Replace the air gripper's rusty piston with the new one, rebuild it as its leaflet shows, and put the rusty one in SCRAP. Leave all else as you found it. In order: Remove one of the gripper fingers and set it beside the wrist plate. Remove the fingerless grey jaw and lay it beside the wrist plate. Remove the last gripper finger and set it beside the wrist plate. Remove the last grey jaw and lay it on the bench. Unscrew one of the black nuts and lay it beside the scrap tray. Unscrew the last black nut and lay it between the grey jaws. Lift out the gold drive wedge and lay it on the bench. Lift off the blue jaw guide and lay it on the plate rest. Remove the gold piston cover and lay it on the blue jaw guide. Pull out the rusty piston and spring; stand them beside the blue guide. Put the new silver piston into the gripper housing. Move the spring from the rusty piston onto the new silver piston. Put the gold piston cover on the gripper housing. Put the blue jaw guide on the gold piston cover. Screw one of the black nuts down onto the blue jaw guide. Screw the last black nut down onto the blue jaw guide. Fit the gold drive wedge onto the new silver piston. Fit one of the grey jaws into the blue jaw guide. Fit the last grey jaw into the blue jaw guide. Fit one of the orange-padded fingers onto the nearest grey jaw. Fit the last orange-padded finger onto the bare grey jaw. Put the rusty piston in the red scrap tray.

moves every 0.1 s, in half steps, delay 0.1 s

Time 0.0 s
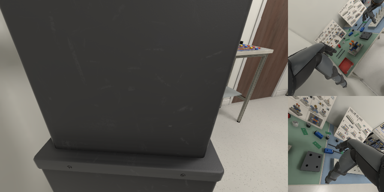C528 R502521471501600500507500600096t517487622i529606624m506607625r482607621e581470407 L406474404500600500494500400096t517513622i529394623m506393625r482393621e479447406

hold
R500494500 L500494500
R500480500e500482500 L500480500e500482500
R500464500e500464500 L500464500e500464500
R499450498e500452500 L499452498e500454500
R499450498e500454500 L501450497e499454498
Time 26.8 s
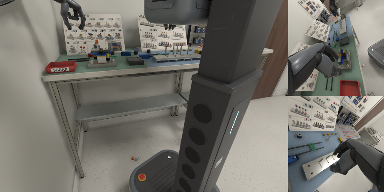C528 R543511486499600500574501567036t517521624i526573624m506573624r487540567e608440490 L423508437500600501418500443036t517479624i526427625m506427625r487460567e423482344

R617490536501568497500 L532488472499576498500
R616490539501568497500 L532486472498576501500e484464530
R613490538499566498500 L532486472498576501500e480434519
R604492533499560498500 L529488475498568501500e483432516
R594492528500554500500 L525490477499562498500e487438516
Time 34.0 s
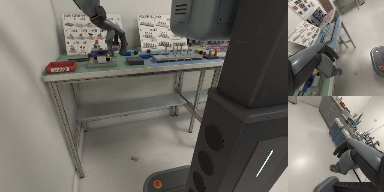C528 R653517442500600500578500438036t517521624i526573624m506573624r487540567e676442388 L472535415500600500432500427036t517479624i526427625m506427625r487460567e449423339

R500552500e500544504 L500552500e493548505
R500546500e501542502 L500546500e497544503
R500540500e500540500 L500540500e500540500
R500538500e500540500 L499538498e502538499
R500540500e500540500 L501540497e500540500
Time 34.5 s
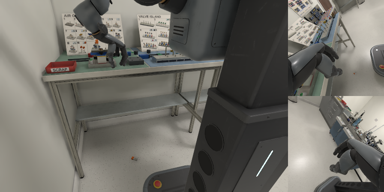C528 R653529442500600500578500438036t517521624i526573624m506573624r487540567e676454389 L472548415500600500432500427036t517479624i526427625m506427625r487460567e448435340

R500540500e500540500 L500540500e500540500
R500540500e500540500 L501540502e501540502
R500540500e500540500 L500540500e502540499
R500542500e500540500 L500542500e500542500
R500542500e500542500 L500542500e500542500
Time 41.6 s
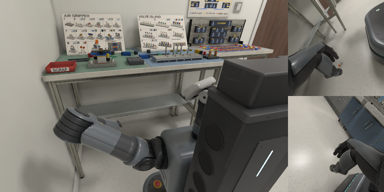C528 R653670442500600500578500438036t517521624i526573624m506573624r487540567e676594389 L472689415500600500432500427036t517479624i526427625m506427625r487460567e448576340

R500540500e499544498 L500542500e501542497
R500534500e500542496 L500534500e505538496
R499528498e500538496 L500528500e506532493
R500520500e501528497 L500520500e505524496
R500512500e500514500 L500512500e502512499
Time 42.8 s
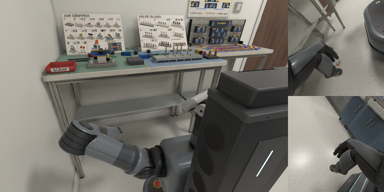C528 R653679442500600500578500438036t517521624i526573624m506573624r487540567e676605388 L472698415500600500431500427036t517479624i526427625m506427625r487460567e448587340

L497512514498502496500e472534496
L499516518498504496500e468542500
L497520523498504494500e465552504
L494524528498502494500e463560505
L494528533497500497500e461570505
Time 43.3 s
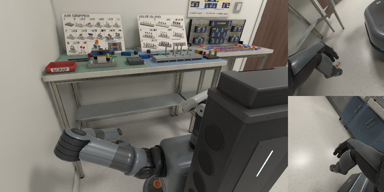C528 R653679442500600500578500438036t517521624i526573624m506573624r487540567e676605388 L471702420505600498429502429036t517479624i526427625m506427625r487460567e440599340

L494532537497500499500
L493536542497498499500
L492542544498492501500
L492546549497488503500
L493546551498486505500e485604511
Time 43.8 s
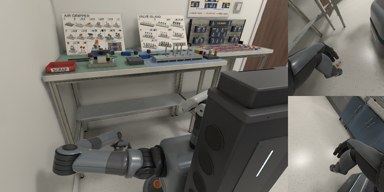C528 R653679442500600500578500438036t517521624i526573624m506573624r487540567e676605388 L470712431506600494432500427036t517479624i526427625m506427625r487460567e431623343

Re500502500 L495548552500482504500e494608511
L495550552500478506500e502606510
L498550553500474506500e511608511
L502548551502472506500e520604511
L505546550503470507500e527598513
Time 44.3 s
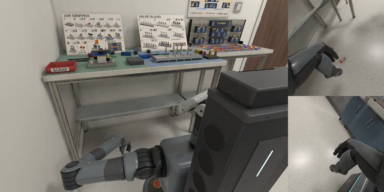C528 R653679442500600500578500438036t517521624i526573624m506573624r487540567e676605388 L469725445503600493447496415036t517479624i526427625m506427625r487460567e432653346

L508542546503468507500e533594512
L511538543504468505500e537586511
L513532538506470504500e539576510
L516528532506470504500e541568509
L513524527503474503500e540558507
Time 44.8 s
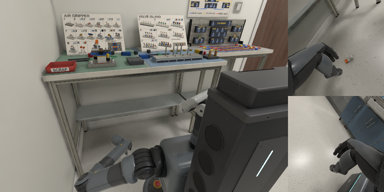C528 R653679442500600500578500438036t517521624i526573624m506573624r487540567e676605388 L472735457501600496474497404036t517479624i526427625m506427625r487460567e442674350

L514518522503478503500
L512514519505480502500
L511510515505484502500
L508508510503490501500
L504504505
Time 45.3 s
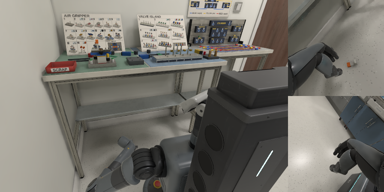C528 R653679442500600500578500438036t517521624i526573624m506573624r487540567e676605388 L475739462500600500492500400036t517479624i526427625m506427625r487460567e450684351

L501500502500498500500
L500500500
hold
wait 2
Lt500505500i501495501m500505497
Lt499515501i501484502m500518486
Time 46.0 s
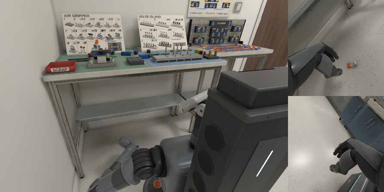C528 R653679442500600500578500438036t517521624i526573624m506573624r487540567e676605388 L476740463500600500494500400036t517479624i526427625m506427625r487460567e450684351

Lt499526500i502477501m500528466
Lt500528498i502476499m500523459
Lt501520497i502483497m500509470
Lm500501484
Lm500500493
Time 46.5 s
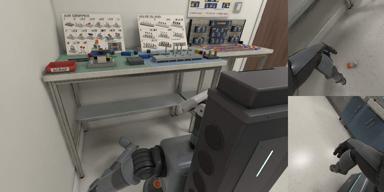C528 R653679442500600500578500438036t517521624i526573624m506573624r487540567e676605388 L476740463500600500494500400068t517511623i529397624m506456580r487460567e450684351

hold
hold
hold
L498508505497504493500t500489502i499508501
L495518509494510485500t500484502i499514501
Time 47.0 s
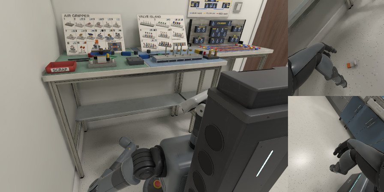C528 R653679442500600500578500438036t517521624i526573624m506573624r487540567e676605388 L476741463502600499493499400068t517511622i529397624m506456575r487460567e450684352

L489534515490516472500t500483501i499515501
L483548522488522460500t500488500i499512500e485480554
L477554529486526452500t500489500i499512500e508500570
L480554530489526448500t500491500i499511500e530516587
L485548528493522453500t500493500i499512500
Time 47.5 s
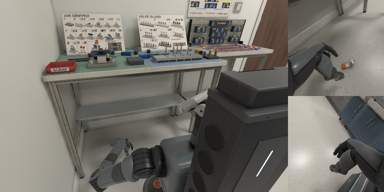C528 R653679442500600500578500438036t517521624i526573624m506573624r487540567e676605388 L472753468535592483471494404035t517489624i527419625m506456575r487460567e450682368

L488538522497518460500t500495500i500505500
L492528516499512470500t499498500i499505500
L495520509499508481500t500494499i499508498m500500499r500500499
L497512503499504492500t500501500i500501500r500500501
Lt500497500i500499500r500500501
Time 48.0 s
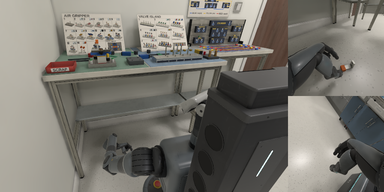C528 R653679442500600500578500438036t517521624i526573624m506573624r487540567e676605388 L471760472554581476460500408023t517482623i526430624m506456575r487460566e460682388

L500502500500500500500t500488498i499510498m500500499r500500499
Lt500499500i500499500m500500501r500500499
L500500500t500501500m500500501r500501500
Lr500500501
hold
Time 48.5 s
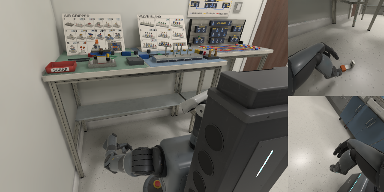C528 R653679442500600500578500438036t517521624i526573624m506573624r487540567e676605388 L471760472554581476460500408022t517481623i526427625m506456575r487460567e460682388

hold
L507506495495494504500t500501500i500499500
L514512492490488508500
L520518490488484512500
L523522488486482512500
L520524490489486511500
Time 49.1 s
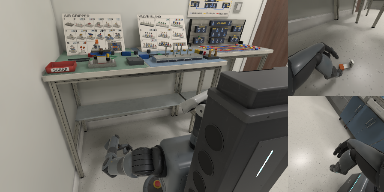C528 R653679442500600500578500438036t517521624i526573624m506573624r487540567e676605388 L475763470551582475469491405024t517481623i526426625m506456575r487460567e458685380

L515524494494492507500
L507522497497496503500
L503520497
L502518499
L502516499
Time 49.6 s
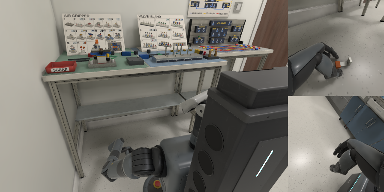C528 R653679442500600500578500438036t517521624i526573624m506573624r487540567e676605388 L477769468549583474475485404024t517481623i526426625m506456575r487460567e460686380

L500510500
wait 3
Li500498501
hold
hold
L499506498
L500508500i500497500
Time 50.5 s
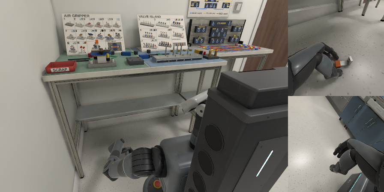C528 R653679442500600500578500438036t517521624i526573624m506573624r487540567e676605388 L477770469549583475475486404023t517481623i526427625m506456575r487460567e460686381

hold
L499508498
Li500495501
Li501494501
hold
Li501493501
hold
Li501492501
hold
L498504496i501491501
L499502498t500497500i500497501
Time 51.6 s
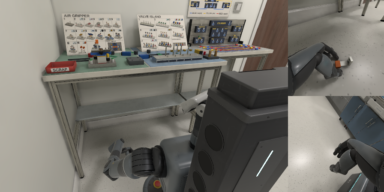C528 R653679442500600500578500438036t517521624i526573624m506573624r487540567e676605388 L477770469549583475475486404023t517481623i526427624m506456575r487460567e461686381

R500500500 Lt500492501i499506501
Lt500488500i499511500
Lt500489500i499512500
Lt500497499i499506499m500500499
Lt501493498i500508497m500500498r500500498
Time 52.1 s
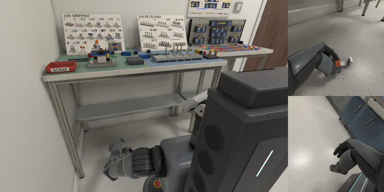C528 R653679442500600500578500438036t517521624i526573624m506573624r487540567e676605388 L478770469549583475475486404010t517472624i525435626m506456575r487460567e461686381

Lt502488496i499514495m500500497r500500497
Lt502485496i499515495m500500497
Lm500500497r500500497
Li499515495m500500497r500500497
Lm500500497r500500497
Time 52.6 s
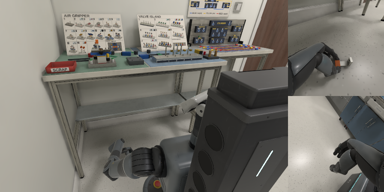C528 R653679442500600500578500438036t517521624i526573624m506573624r487540567e676605388 L477770469549583475475486404007t516470623i525436625m506456571r487460563e461686381

Lm500500497r500500497
hold
L499500498m500500497r500499497
L499494498
L499486498t503489497i499513496m500500497r500499498
L500474500t502494499i499508498m500500497r500499498
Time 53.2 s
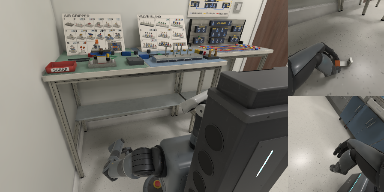C528 R653679442500600500578500438036t517521624i526573624m506573624r487540567e676605388 L477769469549583475475486404007t516470623i525436625m506456565r487459558e459686380

L500468500t503495499i500506498m500499498
L501466502
L501470502
L500484500t501494499m500500501r500500501
hold
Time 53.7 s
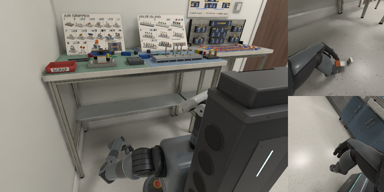C528 R653679442500600500578500438036t517521624i526573624m506573624r487540567e676605388 L477762469549584475475486404009t517471623i525436624m506455563r486458556e456685376

L500500500499500498500
hold
hold
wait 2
L496490491505500507500e483492481
L489478479508502514500
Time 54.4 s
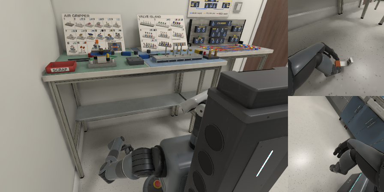C528 R653679442500600500578500438036t517521624i526573624m506573624r487540567e676605388 L477762469549584475475486404009t517471624i525436624m506455564r487458557e455684375

L478462463514504522500
L474452452519506529500t501492498i499507498
L471446445521508535500
L472444442519508535500t502491498i499508498m500500499r500499499
L472442442518506534500t502490497i499510497
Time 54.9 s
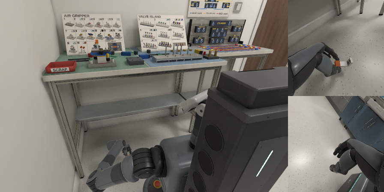C528 R653679442500600500578500438036t517521624i526573624m506573624r487540567e676605388 L470750458525596487473494404009t516471623i525436624m506455564r487458557e443676353

L470442443517504532500t503488497i499511497
L468444444513500525500t503487496i499513496
L465440441508496518500t503486496i499515495
L460438441503492512500
L457438442502488506500
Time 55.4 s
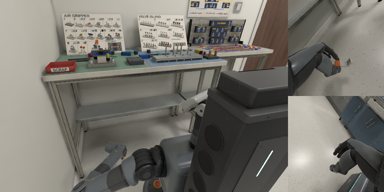C528 R653679442500600500578500438036t517521624i526573624m506573624r487540567e676605388 L461736444503600499473500404008t516470623i525436625m506455563r486457556e439665336

L457438442501484502500
L456436440498482501500e503424438
L456436440498482501500e513432436
L456436440498484501500e524446432
L456436440498484501500
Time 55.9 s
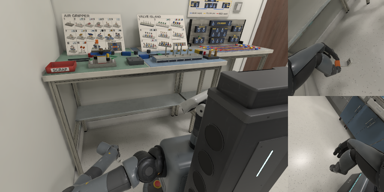C528 R653679442500600500578500438036t517521624i526573624m506573624r487540567e676605388 L449718427500600501488501401008t516470623i525436625m506455563r486457556e440643315

L454436441498482501500e546494427
L458442446498484501500e552526433
L464452454497486499500e550546449
L473468466497490499500e537540469
L481480480500494500500e524526484
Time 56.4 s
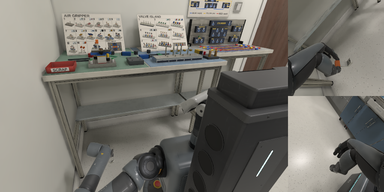C528 R653679442500600500578500438036t517521624i526573624m506573624r487540567e676605388 L439703413500600501501501400008t516470623i525436625m506455563r486457556e452648300

L489490489t503488497i499512496e512512493
Lt502493498i499508498e504506498
Lt502495499i499506499
hold
Lm500500501
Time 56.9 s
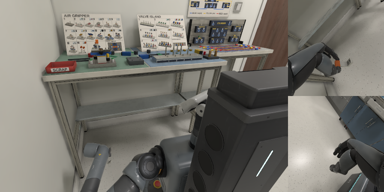C528 R653679442500600500578500438036t517521624i526573624m506573624r487540567e676605388 L438701411500600501503501400009t517471623i525436625m506455563r486457556e453650299

Lr500501501
hold
hold
R500498500 L500498500
R500494500e500494500 L500492500e498492501
R500486500e500484500 L500484500e498484501
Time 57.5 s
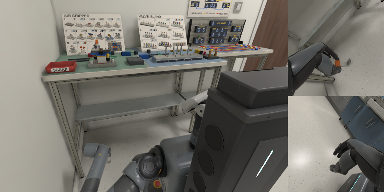C528 R653679442500600500578500438036t517521624i526573624m506573624r487540567e676605388 L438700411500600500503500400009t517471623i525436625m506455564r487458557e453649299

R500478500e500476500 L500478500e500476500
R500472500e501470502 L500472500e500470500
R500464500e501464502 L499466498e500464500
R500458500e500460500 L500458500e500460500
R500452500e501458497 L500452500e498458501
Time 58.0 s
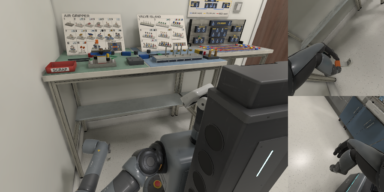C528 R653670442500600500578500438036t517521624i526573624m506573624r487540567e676596388 L438692411500600501503501400009t517471623i525436625m506455564r487458557e453641299

R500450500e500458496 L500448500e498458501
R500454500e499460498 L500454500e500460500
R500460500e500460500 L500460500e500462500
R500462500e500460500 L500462500e500460500
R500460500e500460500 L500458500e500460500
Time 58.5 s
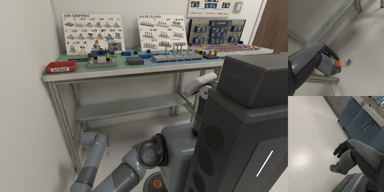C528 R653658442500600500578500438036t517521624i526573624m506573624r487540567e676585387 L438680411500600501503501400009t517471623i525436625m506455564r487458557e453630299

R500460500e500462500 L500460500e500460500
R500464500e501462502 L500464500e500462500
R500462500e500460500 L500462500e500460500
R500460500e500460500 L500458500e500460500
R500460500e500460500 L500460500e500460500
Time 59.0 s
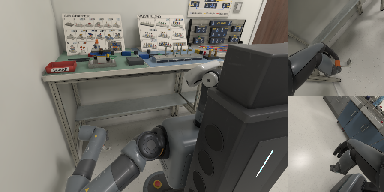C528 R653648442500600500578500438036t517521624i526573624m506573624r487540567e676577387 L438670411500600501503501400009t517471623i525436625m506455564r487458557e453622299

R500462500e500460500 L500462500e500462500
R500460500e500462500 L500462500e500462500
R500460500e500462500 L500460500e500462500
R500460500e500460500 L500460500e500460500
R500462500e500460500 L500460500e500460500
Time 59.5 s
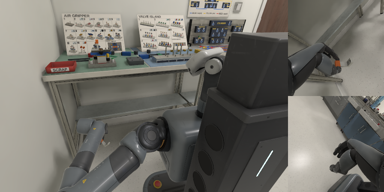C528 R653637442500600500578500438036t517521624i526573624m506573624r487540567e676564387 L438658411500600501503501400009t517471623i525436625m506455564r487458557e453609299

R500462500e500462500 L500460500e500460500
R500462500e500462500 L500460500e500462500
R500460500e500462500 L500462500e500462500
R500460500e500462500 L500462500e500462500
R500462500e500460500 L500462500e500460500
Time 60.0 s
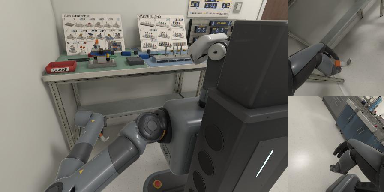C528 R653626442500600500578500438036t517521624i526573624m506573624r487540567e676554387 L438648411500600501503501400009t517471623i525436625m506455564r487458557e453598299

R500462500e500460500 L500462500e500460500
R500462500e500462500 L500462500e500462500
R500464500e500462500 L499462498e500462500
R500466500e500464500 L500464500e500464500
R500462500e500464500 L500462500e500464500
